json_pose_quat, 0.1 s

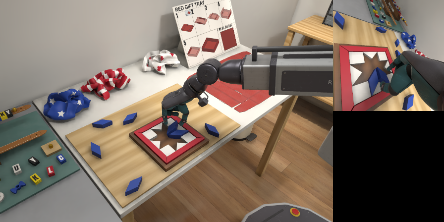R 494 416 865, -3 -6 -100, 59 81 -7, 20, tips 15 20 122, 15 74 123, 7 36 86, -8 32 78, -19 33 70. Base. Camera -87 800 1492, 66 -40 -64, -49 -87 4
{"arm": {"position": [0.494, 0.416, 0.865], "rotation": [0.008, -0.308, -0.951, 0.032], "gripper": 0.020, "thumb": [0.015, 0.020, 0.122], "index": [0.015, 0.074, 0.123], "middle": [0.007, 0.036, 0.086], "ring": [-0.008, 0.032, 0.078], "little": [-0.019, 0.033, 0.070]}, "base": [0.000, 0.000, 0.000]}

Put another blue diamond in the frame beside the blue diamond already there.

{"arm": {"position": [0.496, 0.420, 0.865], "rotation": [0.020, -0.321, -0.942, 0.092], "gripper": 0.018, "thumb": [0.015, 0.021, 0.122], "index": [0.015, 0.075, 0.123], "middle": [0.006, 0.035, 0.086], "ring": [-0.008, 0.032, 0.077], "little": [-0.018, 0.033, 0.070]}}
